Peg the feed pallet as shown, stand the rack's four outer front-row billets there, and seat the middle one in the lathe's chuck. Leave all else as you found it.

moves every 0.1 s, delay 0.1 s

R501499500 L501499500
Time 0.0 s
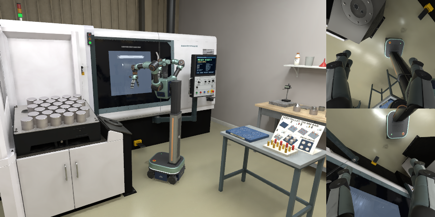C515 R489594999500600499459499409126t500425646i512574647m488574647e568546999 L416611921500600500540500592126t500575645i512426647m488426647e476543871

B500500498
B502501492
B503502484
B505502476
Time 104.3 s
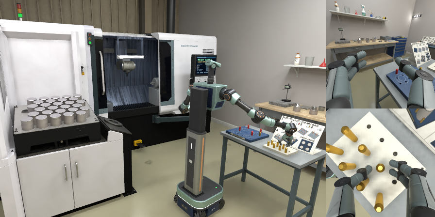C515 R800720741507590544599500484038t500472645i512527647m488527646e719645725 L694655925600500502502501400066t500542645i512459647m488459647e564671890

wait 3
R499498501
hold
R499497501
hold
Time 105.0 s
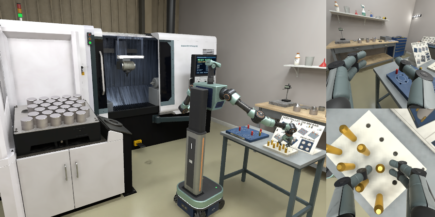C515 R800720741508590544599500484038t500472645i512527647m488527646e719645725 L694655925600500502502501400066t500542645i512459647m488459647e564671890

R498498500
hold
Rt500503500i500496500m500497500
Rt500504500i500495500m500496500
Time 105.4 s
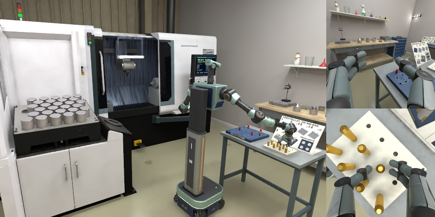C515 R800720742508590544599500484038t500472645i512527647m488527646e719645725 L694655925600500502502501400066t500542645i512459647m488459647e564671890

Ri500495500
Rt500504500i500495500m500496500
Rt500504500i500495500m500496500
Ri500495500m500496500
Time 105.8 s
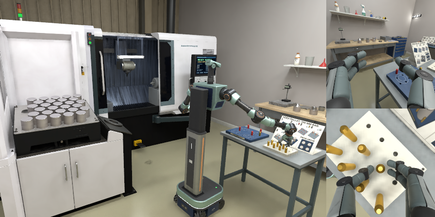C515 R800720742508590544599500484028t500477645i512521647m488522646e719645725 L694655925600500502502501400066t500542645i512459647m488459647e564671890

Rt500504500i500495500m500496500
Rt500504500i500495500m500496500
Ri500495500m500496500
Rt500504500i500495500m500496500
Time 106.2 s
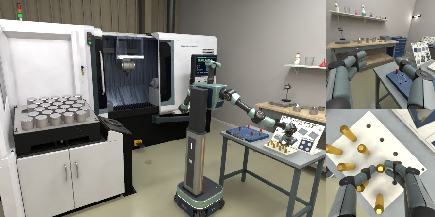C515 R800720742508590544599500484018t500482645i512516647m488518646e719645725 L694655925600500502502501400066t500542645i512459647m488459647e564671890

Rt500499500i500495500m500496500
Ri500498500m500496500
Ri500500499m500496500
Rm500496500
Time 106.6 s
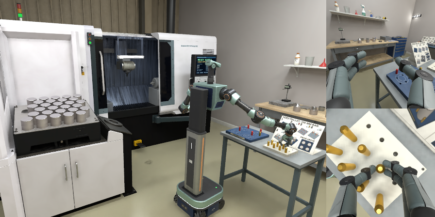C515 R800720742508590544599500484015t500481645i512512647m488514646e719645725 L694655925600500502502501400066t500542645i512459647m488459647e564671890

Rt500501500i500498499m500500499
Rt500504499i500495499m500498499
Rt500505499
Rt500505498i500495499m500497499
R499497500m500497499
R499490500t500505498i500495498m500496499
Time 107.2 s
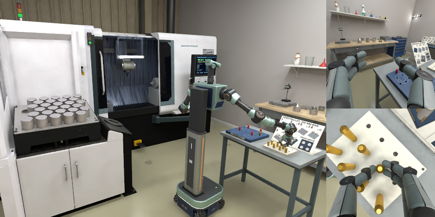C515 R800720742508590544599500484013t500482645i512511646m488512646e719645725 L694655925600500502502501400066t500542645i512459647m488459647e564671890

R499479500
R499464499i500495498
R497453502t500506498
R492451518i500494498m500496498
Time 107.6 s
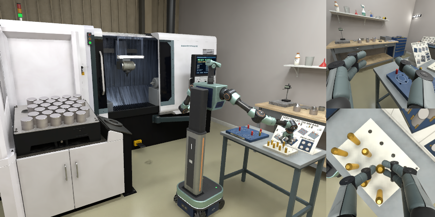C515 R800711741508590543599499484012t500482645i512511646m488512646e717642720 L694655925600500501501501400066t500542645i512459647m488459647e564671890

R485459538t500507498m500495498
R478475556500499500500
R475490565499499500500i500494498
R474498569
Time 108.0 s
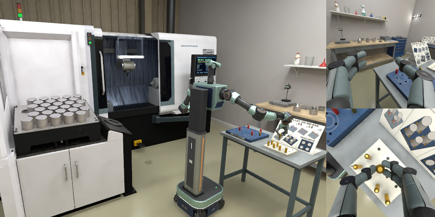C515 R794697758507590542599499484011t500482645i512510646m488512646e714634710 L693655925600500502502501400066t500542645i512459647m488459647e564671890

R475498569500500500500
R475498568499500501500
R475496568
R476496569
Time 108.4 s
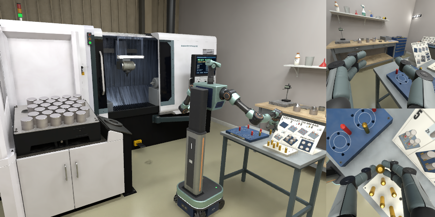C515 R784698786507591541599500484011t500482645i512510646m488512646e712647718 L694655925600500502502501400066t500542645i512459647m488459647e564671890

R475497571499500500500
R476498571
R475497571499500500500
R475498569499500500500
